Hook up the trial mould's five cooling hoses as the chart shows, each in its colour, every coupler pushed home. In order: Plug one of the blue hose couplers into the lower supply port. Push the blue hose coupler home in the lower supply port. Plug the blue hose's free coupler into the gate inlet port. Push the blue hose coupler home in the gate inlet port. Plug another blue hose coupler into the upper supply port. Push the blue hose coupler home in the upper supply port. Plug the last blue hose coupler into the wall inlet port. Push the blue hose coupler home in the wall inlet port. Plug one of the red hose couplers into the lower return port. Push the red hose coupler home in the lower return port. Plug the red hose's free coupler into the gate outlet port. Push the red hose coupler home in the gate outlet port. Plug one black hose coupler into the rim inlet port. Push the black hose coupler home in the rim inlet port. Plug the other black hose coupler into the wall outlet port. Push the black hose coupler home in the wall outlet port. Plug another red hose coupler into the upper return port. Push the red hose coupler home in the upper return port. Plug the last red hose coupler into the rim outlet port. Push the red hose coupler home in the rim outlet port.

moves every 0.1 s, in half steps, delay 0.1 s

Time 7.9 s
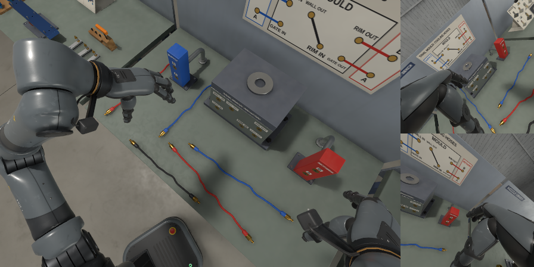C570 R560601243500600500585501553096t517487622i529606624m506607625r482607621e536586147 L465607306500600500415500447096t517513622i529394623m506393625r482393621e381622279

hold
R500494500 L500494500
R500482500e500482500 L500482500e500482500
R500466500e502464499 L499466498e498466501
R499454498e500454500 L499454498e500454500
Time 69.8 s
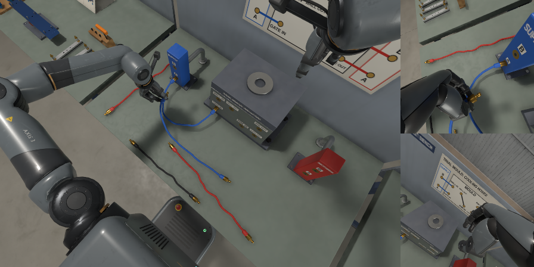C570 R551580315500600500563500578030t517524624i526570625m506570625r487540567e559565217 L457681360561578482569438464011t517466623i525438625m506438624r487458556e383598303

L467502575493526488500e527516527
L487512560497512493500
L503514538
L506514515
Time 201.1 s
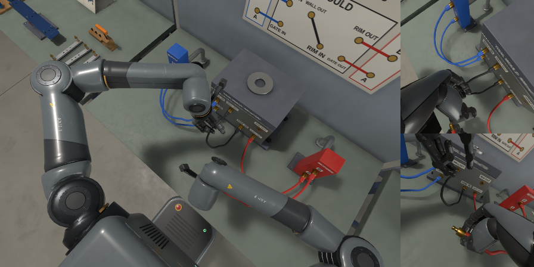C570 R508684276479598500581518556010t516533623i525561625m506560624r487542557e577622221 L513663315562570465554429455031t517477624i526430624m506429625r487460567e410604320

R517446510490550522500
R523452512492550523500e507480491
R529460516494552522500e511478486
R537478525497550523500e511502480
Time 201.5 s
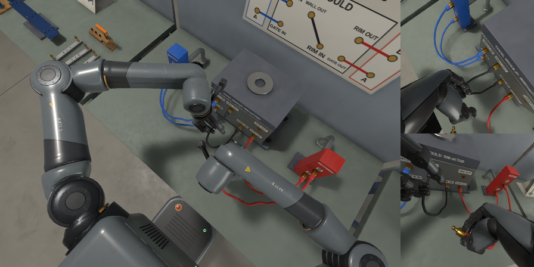C570 R512673279463593505591535521010t516533623i525561625m506560624r487542557e578620220 L513663315562570465554429455031t517477624i526430624m506429625r487460567e410604320

R543500529499550522500
R548512529501550523500
R548514529504550524500
R548516529508552523500
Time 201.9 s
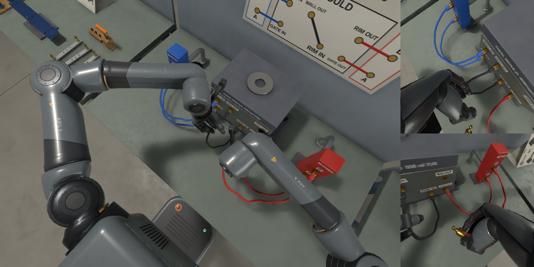C570 R521672286452585521585551486010t516533623i525561625m506560624r487542557e581623215 L513663315562570465554429455031t517477624i526430624m506429625r487460567e410604320

R545516528509552520500
R545518528509550520500
R547520532511548519500
R549528538511536515500
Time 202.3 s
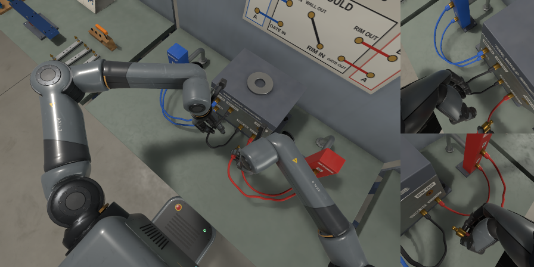C570 R533676294453574548562566458010t516533623i525561625m506560624r487542557e583630207 L513663315562570465554429455031t517477624i526430624m506429625r487460567e410604320

R548534540508524509500
R535530531504512505500
R519522518
R506510508
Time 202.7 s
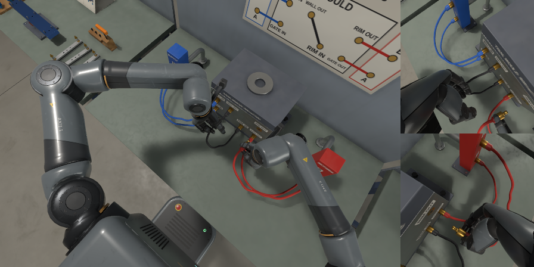C570 R540682301455570555554571454010t516533623i525561625m506560624r487542557e582633206 L514663315562570465554429455031t517477624i526430624m506429625r487460567e410604320

hold
hold
hold
hold
hold
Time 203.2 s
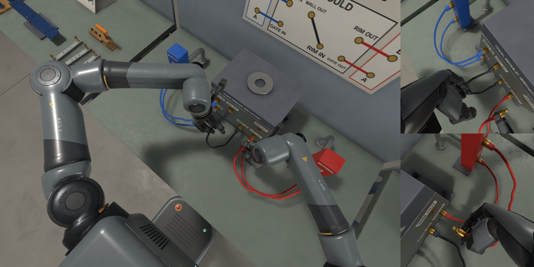C570 R541683301455570555554571454010t516533623i525561625m506560624r487542557e582633206 L514663315562570465554429455031t517477624i526430624m506429625r487460567e410604320

hold
R516498511
R530498524
R534500533502498499500
R533500536
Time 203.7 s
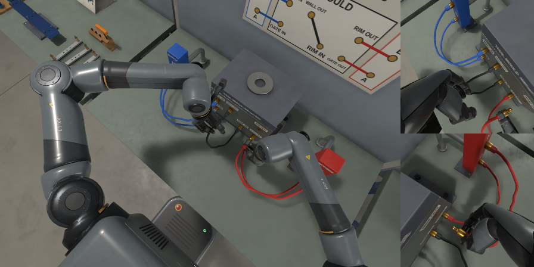C570 R545683305455570555554571454010t516533623i525561625m506560624r487542557e581633208 L513663314562570465554429455031t517477624i526430624m506429625r487460567e410604320

R525500528
R517500519
R508498509
hold
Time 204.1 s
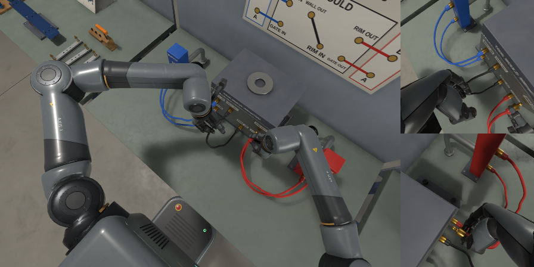C570 R550683311455570555555571455010t516533623i525561625m506560624r487542557e580632211 L513663315562570465554429455031t517477624i526430624m506429625r487460567e410604320

hold
hold
R501500502
R504502505
R505502507
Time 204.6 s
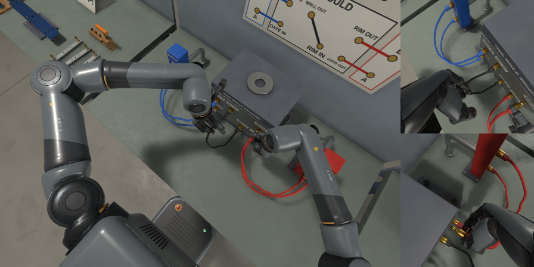C570 R550683311455570556555571455010t516533623i525561625m506560624r487542557e580632211 L513663315562570465554429455031t517477624i526430624m506429625r487460567e410604320

R506500508
R508498508
R508500508
R508500508
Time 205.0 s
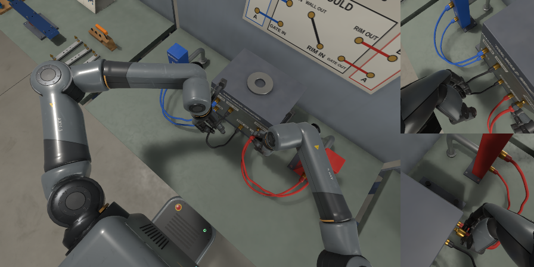C570 R551683312455570556555571455010t516533623i525561625m506560624r487542557e580632212 L513663315562570465554429455031t517477624i526430624m506429625r487460567e410604320

R507500510
R509500511
R510500513t508535483i498478490m500483491r500501500
R510500513
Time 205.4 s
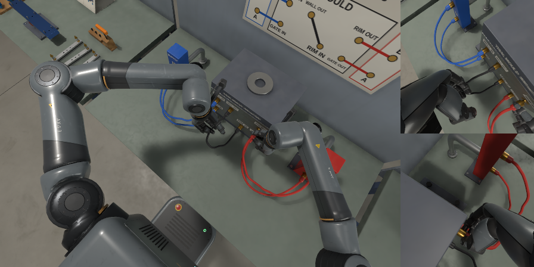C570 R553683314455570555555571455010t516533623i525561625m506560624r487542557e579632213 L513663314562570465554429454031t517477624i526430624m506429625r487460567e410604320

hold
R500500500
hold
hold
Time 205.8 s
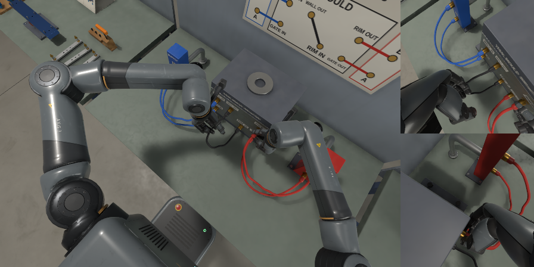C570 R553683314455570556555571455010t517533623i525560625m506560624r486543557e579632213 L513663314562570465554429454031t517477624i526430624m506429625r487460567e410604320

R501500502
hold
hold
Rt505524491i499486495m500489495
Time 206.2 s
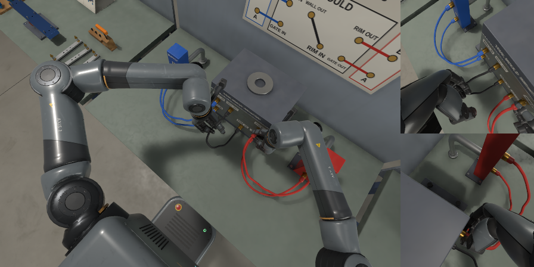C570 R553683314455570556555571455010t517533623i525560625m506560624r486543557e579632213 L513663314562570465554429455031t517477624i526430624m506429625r487460567e410604320

Rt501506499i500496499m500497499
Rt500499500i500501500m500501500
Rt500499500i500501500m500501500
Rt500499500i500502500m500502500
Rt500498500i500502500m500502500
Rt501497499i500504499m500504499
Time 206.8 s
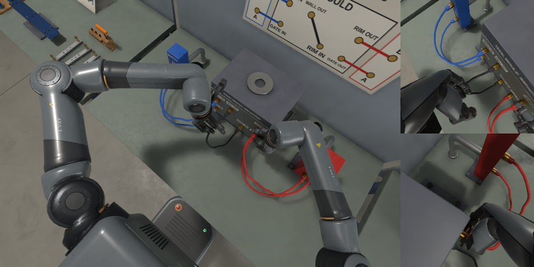C570 R553683314455570556555571455015t516530624i525563625m506562625r486543557e579632213 L513663314562570465554429455031t517477624i526430624m506429625r487460567e410604320

Rt501497499
Ri500502500m500501500r500500501
Rt500500501r500499505
R497498499i500499500
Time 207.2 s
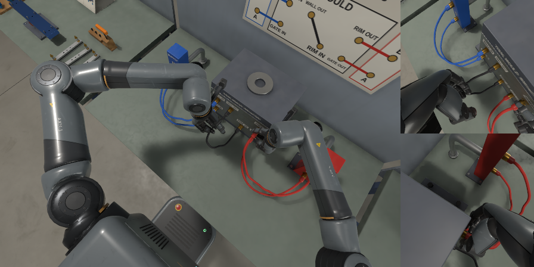C570 R553683314455570556555571455022t517527623i525566625m506565624r486543557e579632214 L513663315562570465554429455031t517477624i526430624m506429625r487460567e410604320

R493500494r500499505
R485500485t500501500r500499505
R475502472498502501500r500499504
R470502467r500499503
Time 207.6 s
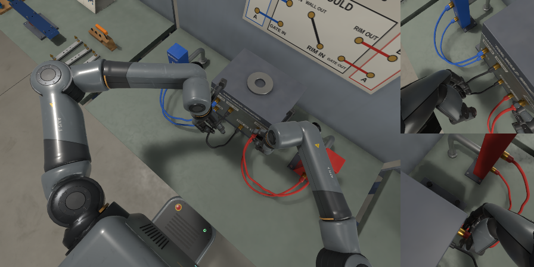C570 R551683313455570556555571455020t517528624i525565625m506564624r487541563e580632213 L513663315562570465554429455031t517477624i526430624m506429625r487460567e410604320

R480502480m500501500
hold
Rr500500501
hold
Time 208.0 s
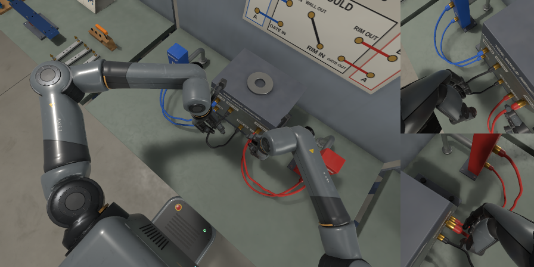C570 R547684309456570556554571454020t517529624i525565625m506565624r487540566e581632210 L513663314562570465554429455031t517477624i526430624m506429625r487460567e410604320

Rt500504500i500496500m500496500
Rt500505500i500495500m500495500
Rt500505500m500495500
Rt500505500i500495500m500495500
